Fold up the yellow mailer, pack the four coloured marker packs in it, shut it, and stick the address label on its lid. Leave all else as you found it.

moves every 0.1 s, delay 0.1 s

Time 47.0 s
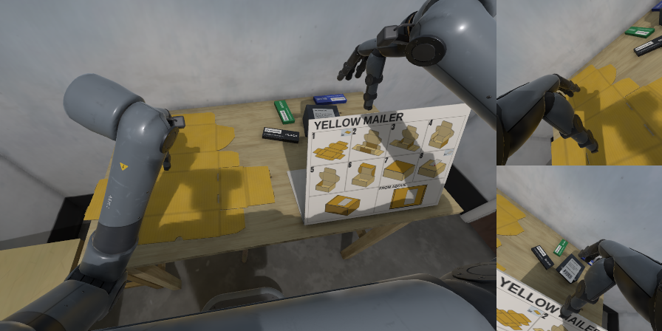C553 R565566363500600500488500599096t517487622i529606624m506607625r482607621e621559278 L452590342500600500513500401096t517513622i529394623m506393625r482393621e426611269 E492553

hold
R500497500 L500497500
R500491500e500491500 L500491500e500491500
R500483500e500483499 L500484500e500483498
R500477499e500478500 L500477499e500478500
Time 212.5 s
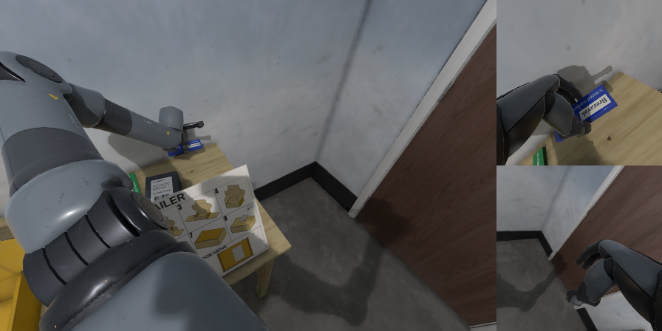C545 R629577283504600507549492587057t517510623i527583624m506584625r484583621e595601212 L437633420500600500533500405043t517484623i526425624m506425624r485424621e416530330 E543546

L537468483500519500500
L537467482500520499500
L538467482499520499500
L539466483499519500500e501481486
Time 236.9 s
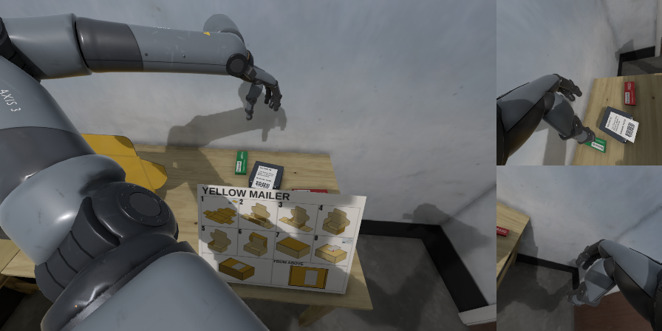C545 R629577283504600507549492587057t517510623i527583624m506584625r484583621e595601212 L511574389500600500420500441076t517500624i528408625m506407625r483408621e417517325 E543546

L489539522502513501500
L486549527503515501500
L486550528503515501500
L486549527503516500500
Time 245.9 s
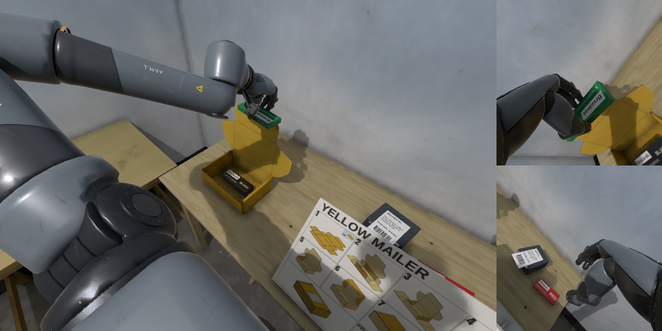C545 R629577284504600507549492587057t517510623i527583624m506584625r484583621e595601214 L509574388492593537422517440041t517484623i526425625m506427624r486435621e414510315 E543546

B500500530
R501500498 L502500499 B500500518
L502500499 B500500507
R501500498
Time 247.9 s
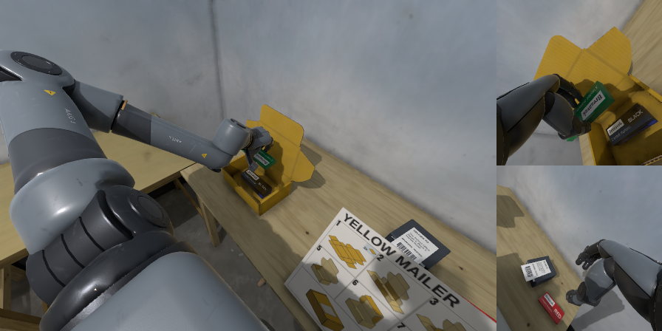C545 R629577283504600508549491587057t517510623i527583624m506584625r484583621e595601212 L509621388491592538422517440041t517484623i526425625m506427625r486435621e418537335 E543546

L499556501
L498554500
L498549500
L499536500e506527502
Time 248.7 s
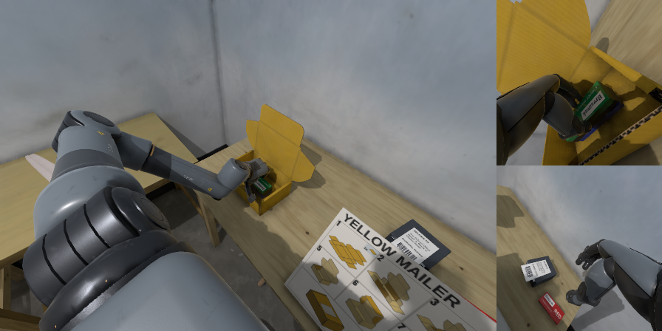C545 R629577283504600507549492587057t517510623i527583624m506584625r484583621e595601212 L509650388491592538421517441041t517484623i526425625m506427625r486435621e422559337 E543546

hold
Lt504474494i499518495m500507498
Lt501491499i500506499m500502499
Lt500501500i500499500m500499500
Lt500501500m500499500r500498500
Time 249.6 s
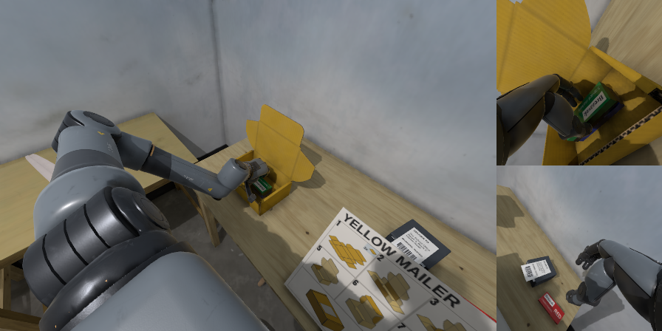C545 R629577283504600507549492587057t517510623i527583624m506584625r484583621e595601212 L509650388491592538421517441050t517488624i527420625m506423624r485430621e422559337 E543546

Lt500510500i501489500m500488500r499485501
Lt500506500i501494500m500491500r499486500
Lr499492500
hold
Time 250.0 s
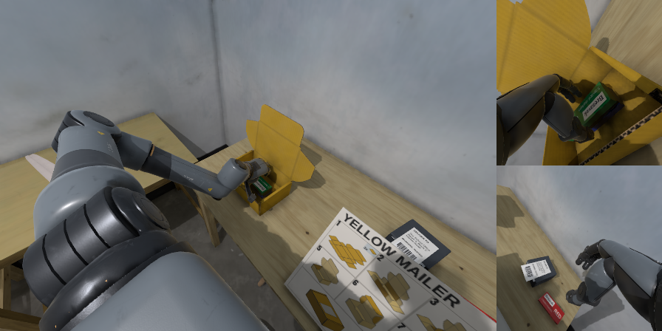C545 R629577283504600507549492587057t517510623i527583624m506584625r484583621e595601212 L509650388491592538421517441069t517497623i527411625m506411625r484413621e422559337 E543546

Lt500499500
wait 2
L500480500t500503500i500497500m500497500r500496500
L501459500
L501450501499502500500
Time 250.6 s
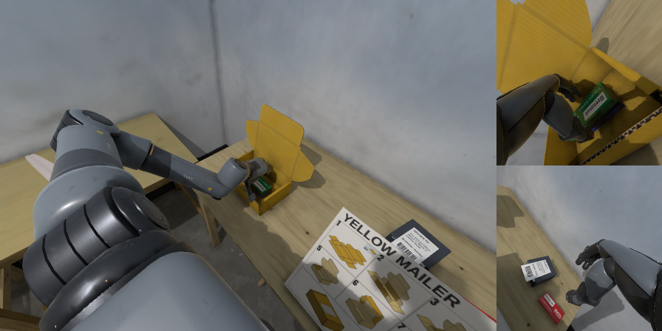C545 R629577283504600507549492587057t517510623i527583624m506584625r484583621e595601212 L509644388491592538421517440072t517497623i528409625m506409625r483409621e420553337 E543546

L500450501497505500500
L499450500494508500500
L498451500491510500500
L498455500491510501500
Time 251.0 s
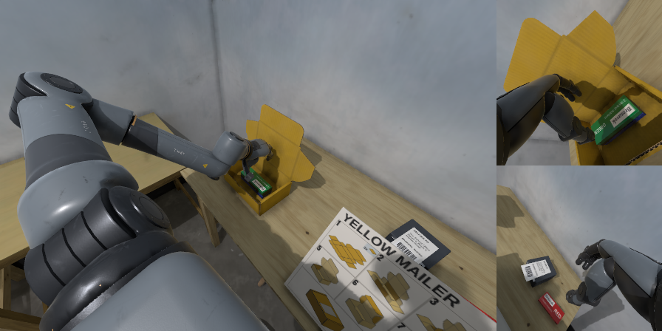C545 R629577283504600507549492587057t517510623i527583624m506584625r484583621e595601212 L509622389494594532416513447074t517499623i528408625m506408624r483407621e418533333 E543546

L498460501492509500500
L498464501493508500500
L499466502493508500500
L499468501493508501500
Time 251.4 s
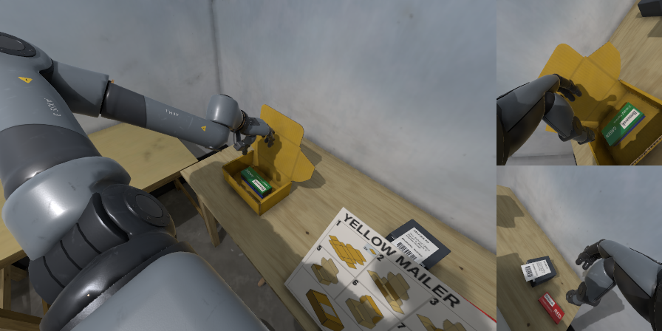C545 R629577283504600507549492587057t517510623i527583624m506584625r484583621e595601212 L508605389498597522410507458075t517499623i528408625m506408624r483407621e417522328 E543546

L499467501493508501500
L498461500491510501500
L498455500490511500500
L498451500489512500500
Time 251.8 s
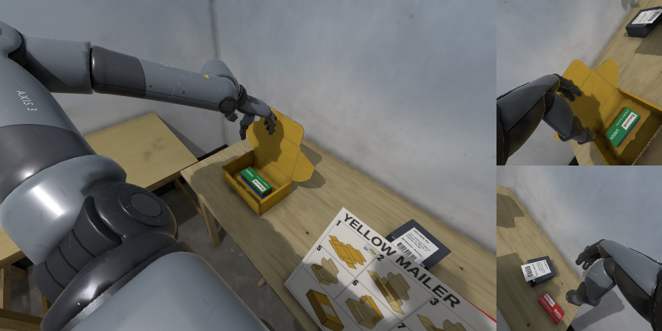C545 R629577283504600507549492587057t517510623i527583624m506584625r484583621e595601212 L507589389499599511405503470075t517499623i528408625m506408624r483407621e416519325 E543546

L498455500490512501500
L499473500494507501500
L499492500497502500500
hold
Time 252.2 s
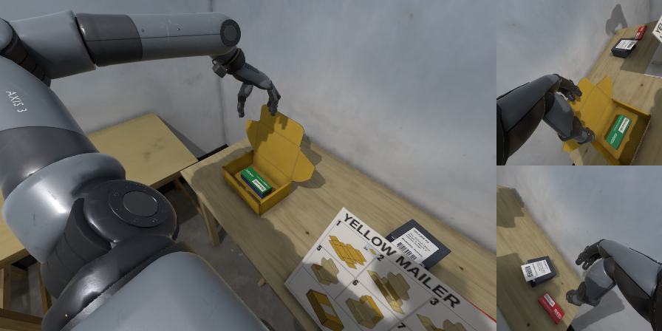C545 R629577283504600507549492587057t517510623i527583624m506584625r484583621e595601212 L507574389500600501402500483075t517499623i528408625m506408624r483407621e417520327 E543546

hold
hold
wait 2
L500501500
hold
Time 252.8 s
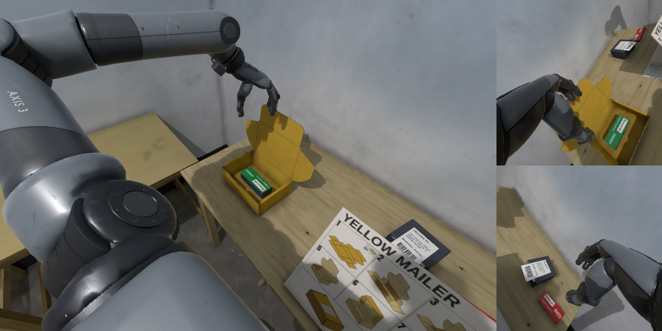C545 R629577283504600507549492587057t517510623i527583624m506584625r484583621e595601212 L507575389500600500402500482075t517499623i528408625m506408624r483407621e417520327 E543546

hold
hold
B500500498
B500500492
B500500484
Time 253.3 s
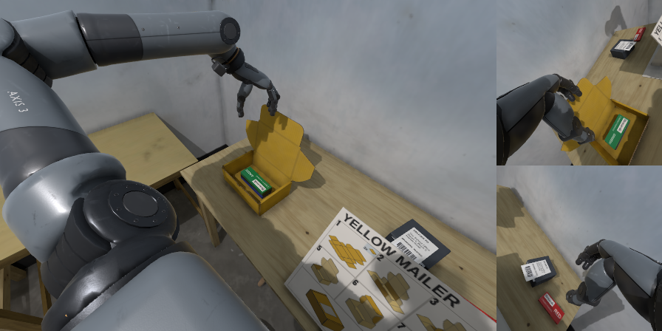C545 R629577283504600507549492587057t517510623i527583624m506584625r484583621e595601212 L507575389500600500402500482075t517499623i528408625m506408624r483407621e418520327 E543546

B500500475
R501500498 B500500467
B500500460
B500500454
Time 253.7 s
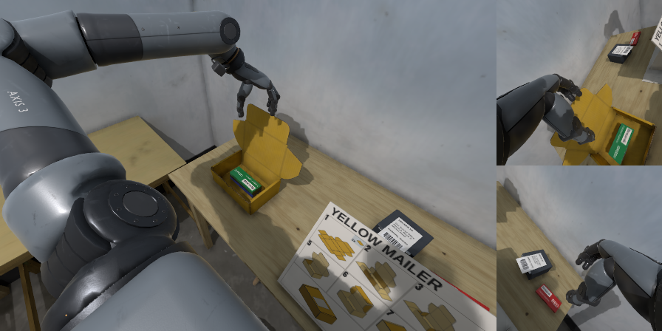C545 R629577283504600507549492587057t517510623i527583624m506584625r484583621e595601212 L507575389500600500402500482075t517499623i528408625m506408624r483407621e417520327 E543546

L501500499 B500500448
B500500442
R501500499 L501499500 B500500436
L501499500 B500500431
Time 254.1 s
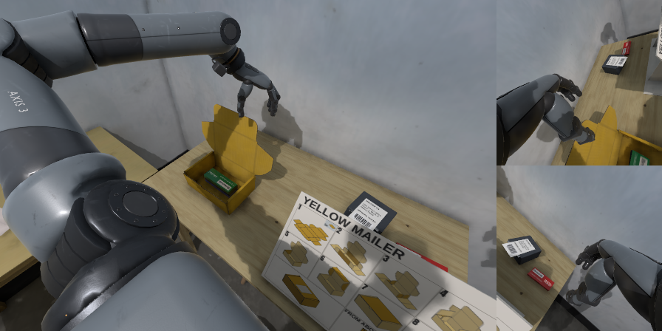C545 R630577283504600507549492587057t517510623i527583624m506584625r484583621e595601212 L507575389500600500402500482075t517499623i528408625m506408624r483407621e418520327 E543546

B500500427
L501500499500501500500 B500500423
R500500499 B500500420
B500500417
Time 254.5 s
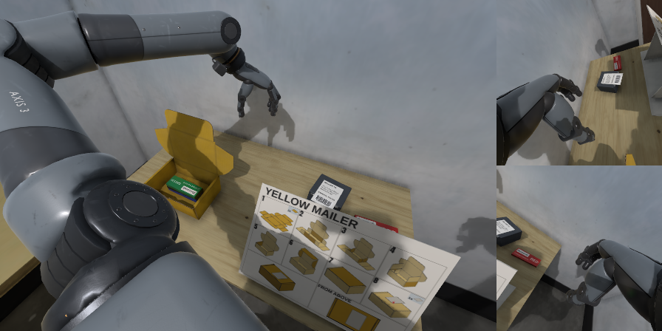C545 R630577282504600507549492587057t517510623i527583624m506584625r484583621e595601212 L507575389500600500401500483075t517499623i528408625m506408624r483407621e418521328 E543546

B500500416
B500500415
B500500415
B500500416
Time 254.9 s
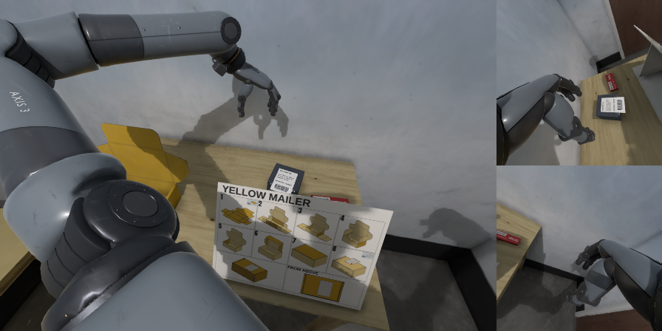C545 R630577282504600507549492587057t517510623i527583624m506584625r484583621e594601212 L507575389500600500401500483075t517499623i528408625m506408624r483407621e418521328 E543546

B500500418
B500500420
B500500423
B500500427
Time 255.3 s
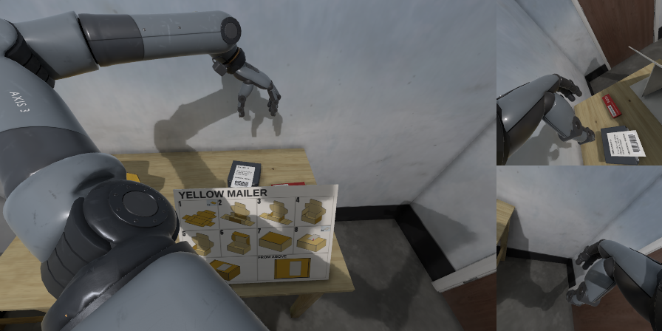C545 R630577282504600507549492587057t517510623i527583624m506584625r484583621e595601215 L507575389500600500401500483075t517499623i528408625m506408624r483407621e415521326 E543546

B500500432
B500500437
B500500443
B500500449
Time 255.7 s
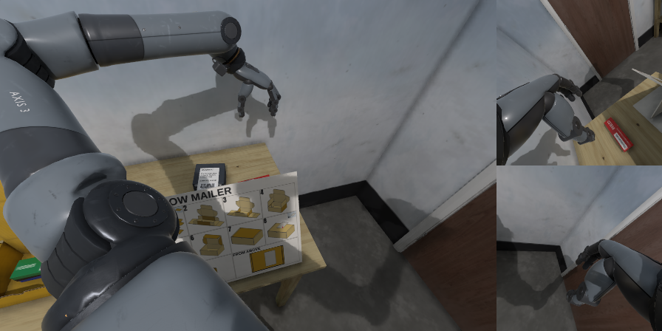C545 R630577282504600508549492587057t517510623i527583624m506584625r484583621e595601214 L507575389500600500401500483075t517499623i528408625m506408624r483407621e415521326 E543546

R499500501 L499500500 B500500455
B500500462
L498500500 B500500470
B500500478
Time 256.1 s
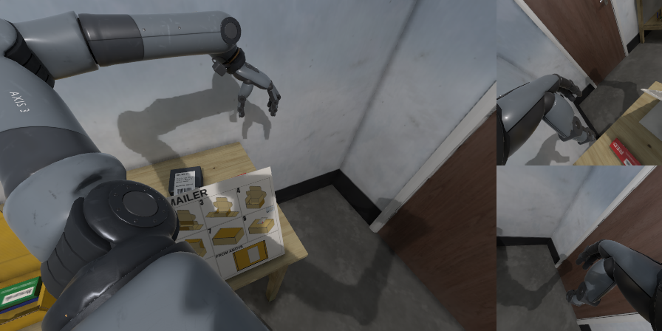C545 R629577283504600508549492587057t517510623i527583624m506584625r484583621e594601212 L507575389500600500401500483075t517499623i528408625m506408624r483407621e417520328 E543546

R499499501 L499500500500499500500 B500500485
L498500500
hold
hold
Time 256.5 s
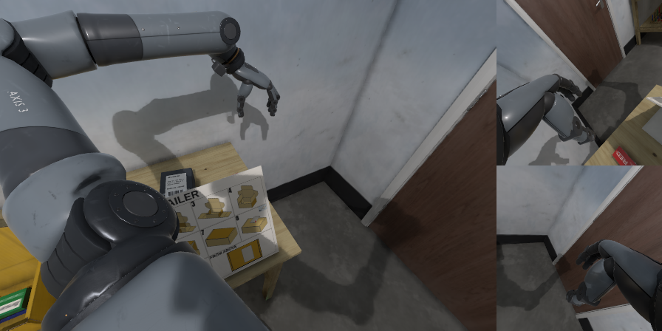C545 R629577283504600508549491587057t517510623i527583624m506584625r484583621e594601212 L507575389500600500402500482075t517499623i528408625m506408624r483407621e417520327 E543546

hold
hold
R500500500
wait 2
L489512503500508500500
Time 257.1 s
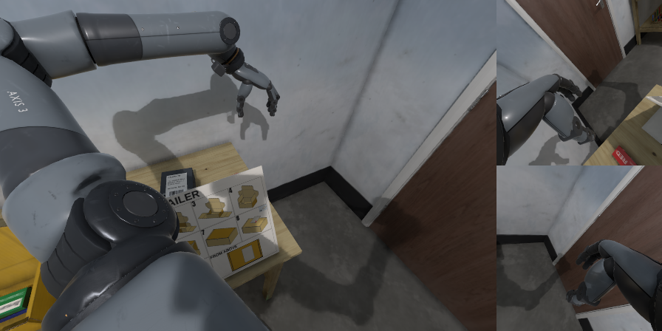C545 R629577283504600507549492587057t517510623i527583624m506584625r484583621e595601212 L507575389500600500402500482075t517499623i528408625m506408624r483407621e417520327 E543546

L479525506500516500500
L474530507500518500500
L473530507500518500500
L474530506500519500500
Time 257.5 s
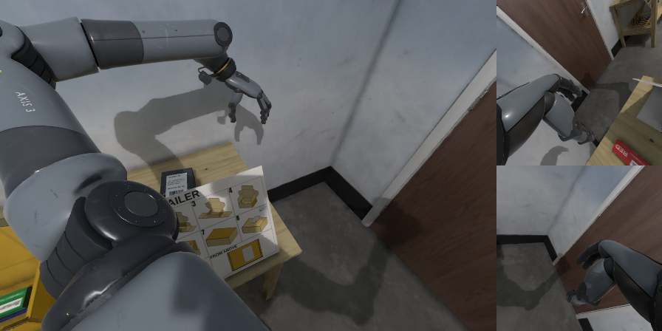C545 R629577283504600507549491587057t517510623i527583624m506584625r484583621e595601212 L498585391500600501400500504075t517499623i528408625m506408624r483407621e418522329 E543546

L476530506500519500500
L477531506500518501500
L478531506500518501500
L480534505500519501500
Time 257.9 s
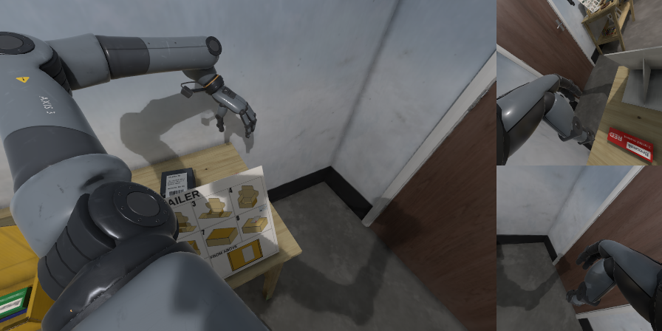C545 R629577283504600508549491587057t517510623i527583624m506584625r484583621e595601212 L489596394500600501404500528075t517499623i528408625m506408624r483407621e420527333 E543546

L483537503500519500500
L487540501500518500500
L491542500500518500500
L494545498500518501500
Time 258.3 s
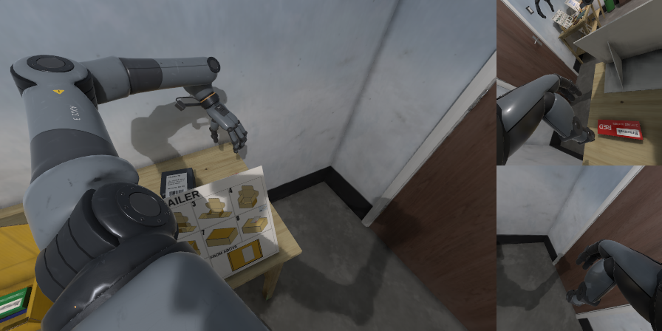C545 R629577283504600508549491587057t517510623i527583624m506584625r484583621e595601212 L481615395501600500418501557075t517499623i528408625m506408624r483407621e425539340 E543546

L497546497501518501500
L497546498501519500500
L496546498500519500500e520529510
L495545498500518501500e522527509
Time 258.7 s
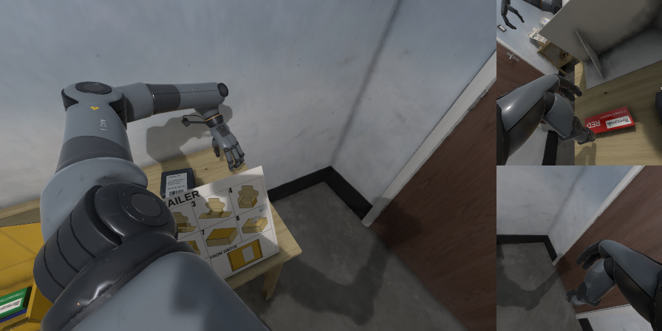C545 R629577283504600507549491587057t517510623i527583624m506584625r484583621e595601212 L479635394501600500437501578075t517499623i528408625m506408624r483407621e433553345 E543546

L495541498501517501500e520524506
L498525498501511500500
L499509498
hold
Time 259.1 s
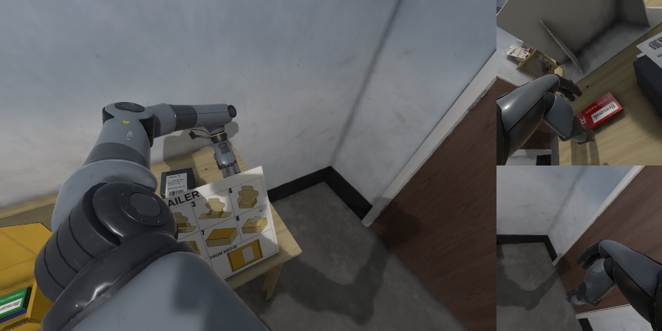C545 R629577283504600507549492587057t517510623i527583624m506584625r484583621e594601212 L478649393501600500454500589075t517499623i528408625m506408624r483407621e438560346 E543546

hold
hold
hold
L501499501
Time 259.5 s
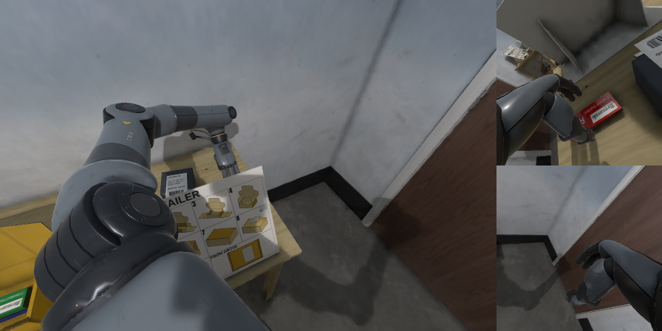C545 R629577283504600507549492587057t517510623i527583624m506584625r484583621e595601212 L477649394500600500454500589075t517499623i528408625m506408624r483407621e438560347 E543546

hold
hold
hold
L499511500
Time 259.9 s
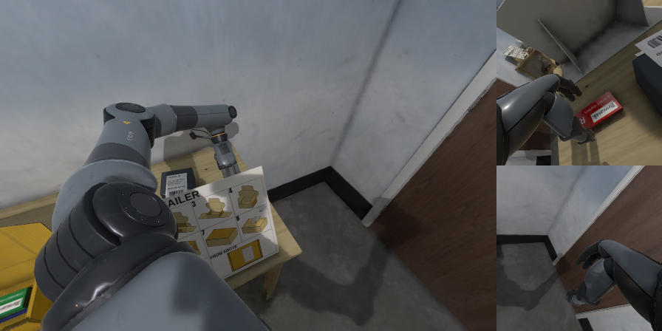C545 R629577283504600507549492587057t517510623i527583624m506584625r484583621e595601212 L478649394500600500454500589075t517499623i528408625m506408624r483407621e438560347 E543546

L499521500500499500500
L499526499
L499524498500499500500
L499515498
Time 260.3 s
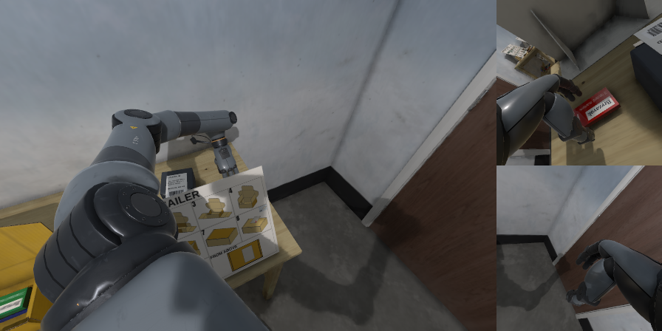C545 R629577283504600507549492587057t517510623i527583624m506584625r484583621e595601212 L477656394501600500453500588075t517499623i528408625m506408624r483407621e441565347 E543546

L500505499
hold
hold
Lt500496500i500502500m500503500r500502500
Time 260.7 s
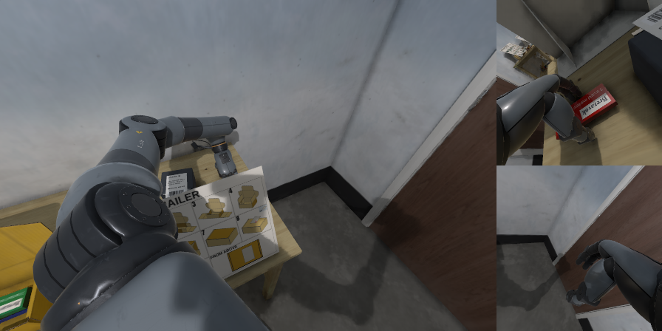C545 R629577283504600507549491587057t517510623i527583624m506584625r484583621e595601212 L477660393500600500452500588075t517499623i528408625m506408624r483407621e442567347 E543546

Lt500491500i499507500m500508500r501507500
Lt500487500i499511500m500512500r501511500
Lt500488500i499511500m500512500r501511500
Lt500489500i499511500m500512500r501512500
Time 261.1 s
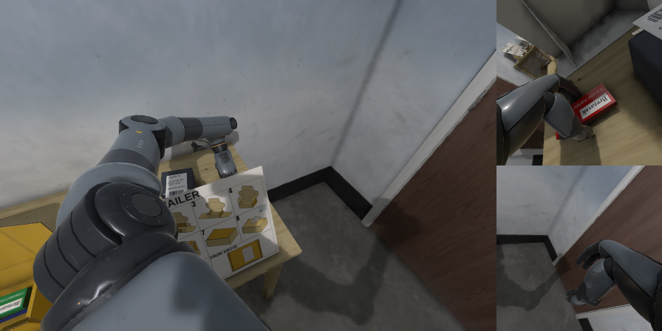C545 R629577283504600507549492587057t517510623i527583624m506584625r484583621e595601212 L477660393500600500452500588059t517491623i527415625m506415625r484414621e442567347 E543546

Lt500491500i499512500m500512500r501512500
L500496500t500496500i500503500m500501500r501506500
L500477500t501480496i499508498m500503498r500503499
L501455500500498500500t503464490i499514496m500506497r500503499
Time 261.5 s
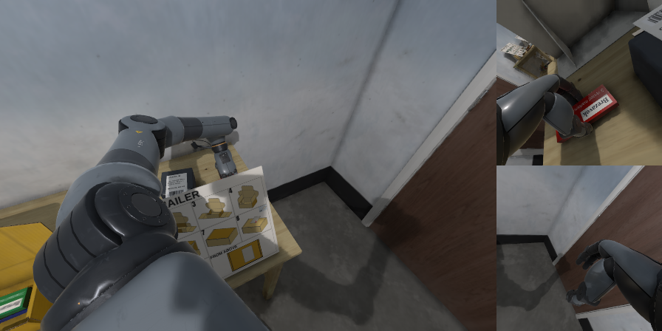C545 R629577283504600507549492587057t517510623i527583624m506584625r484583621e594601212 L477659393500600500452500588047t517487624i526424625m506424625r485425622e440564346 E543546

L505444500500495500500t503461488i499519495m500510497r500506498e479462497
L511443500500492500500t503461488i498523495m500514497r500506499
L517446502500487500500
L521450503499483500500
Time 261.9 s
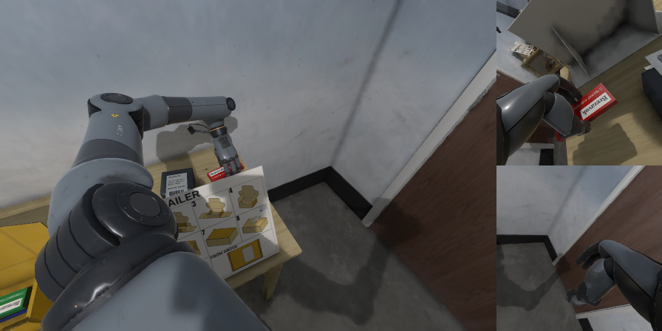C545 R629577283504600507549491587057t517510623i527583624m506584625r484583621e595601212 L481635394500600501444499583043t517483624i526423625m506423625r485424621e432549345 E543546

L522452503499481500500t503461487
L523453503500481500500
L523455502500481499500
L524457500500481499500
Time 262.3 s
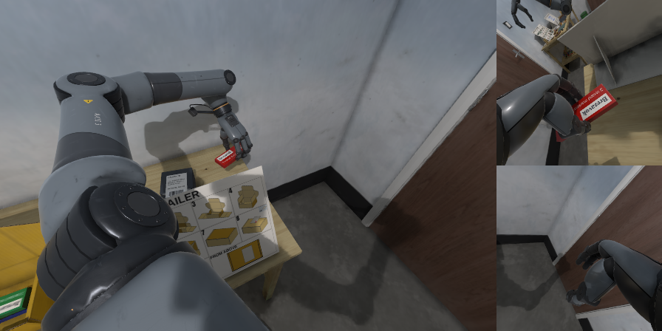C545 R629577283504600507549492587057t517510623i527583624m506584625r484583621e595601212 L490614395500600501423499564043t517483624i526424625m506424625r485424621e428540342 E543546

L525462497499481500500
L526465495499481500500
L528469492500480499500
L529471489500480499500
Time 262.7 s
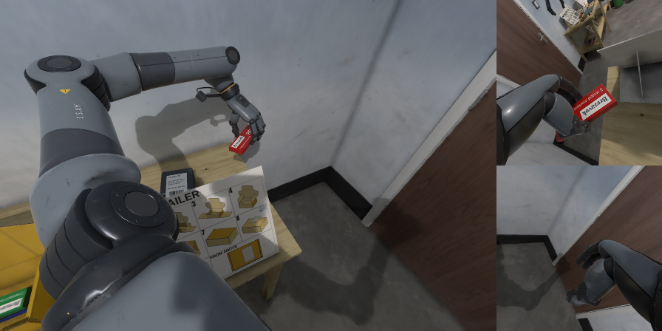C545 R629577283504600507549492587057t517510623i527583624m506584625r484583621e595601212 L500600393499600500410499543043t517483624i526424625m506424625r485424621e426535340 E543546

L531475485500481500500
L533476482500481500500
L534479479500481499500
L534481476500481499500
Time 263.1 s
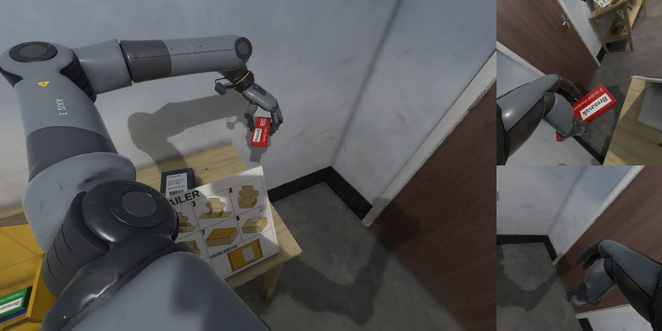C545 R629577283504600507549492587057t517510623i527583624m506584625r484583621e595601212 L515587386499600500401499511043t517483624i526424625m506424625r485424621e423529336 E543546

L534484474500481500500
L535484473500480500500
L536486473500480499500
L536486473500481499500e512504510
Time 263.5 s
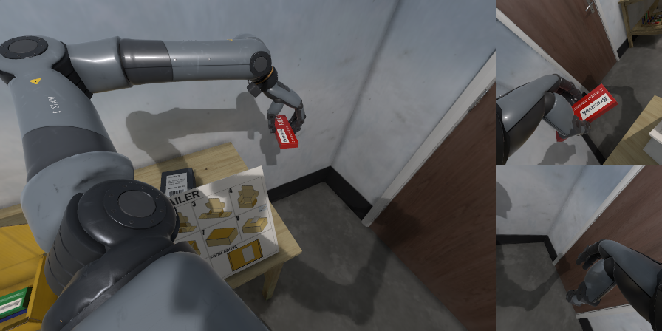C545 R629577283504600507549492587057t517510623i527583624m506584625r484583621e595601212 L528581376499600500401499486043t517483624i526424625m506424625r485424621e424529337 E543546

L535486474500481499500
L533486476500481499500
L520491485500488499500
L507496495
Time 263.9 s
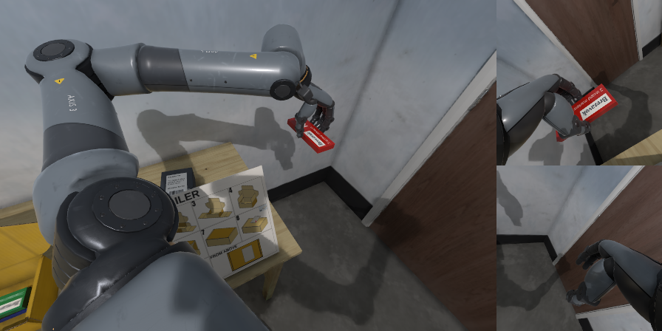C545 R629577283504600507549492587057t517510623i527583624m506584625r484583621e595601212 L544574364500600500410500457043t517483624i526424625m506424625r485424621e432532343 E543546

hold
hold
hold
hold
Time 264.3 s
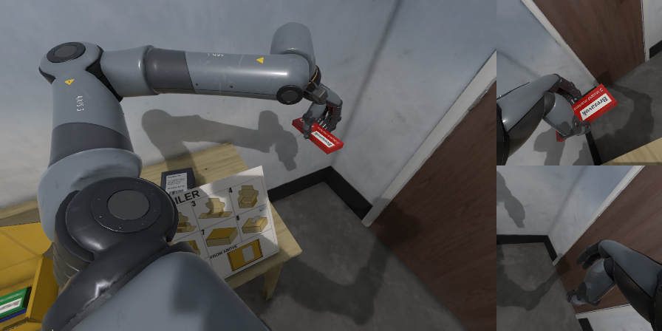C545 R629577283504600507549491587057t517510623i527583624m506584625r484583621e595601212 L545574363500600501410500456043t517483624i526424625m506424625r485424621e433532343 E543546

L500501499
hold
hold
hold
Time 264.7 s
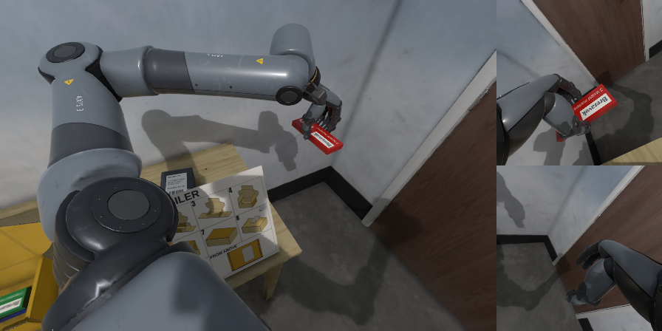C545 R629577283504600507549492587057t517510623i527583624m506584625r484583621e595601212 L545574363500600501410500456043t517483624i526424625m506424625r485424621e432532343 E543546

hold
R500498501500498498500
R499496504500495495500 Lt505461487m500513496
R497493507501491492500e505495495
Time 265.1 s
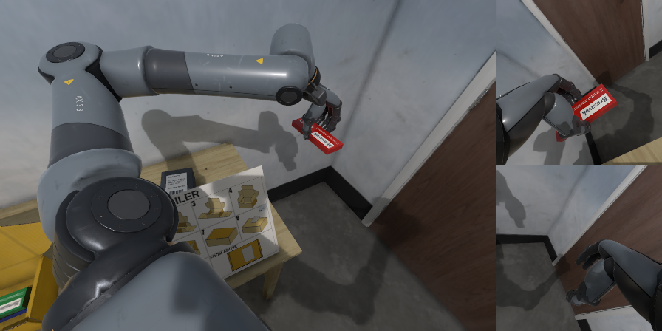C545 R629576284507599508546490588057t517510623i527583624m506584625r484583621e595601212 L545574363500600501410500456043t517483624i526424625m506424625r485424621e432532343 E543546

R495490509501487489500e507493492
R493488511502484486500e509492491
R491487515502480483500e510491490
R488486517502477481500e512488489
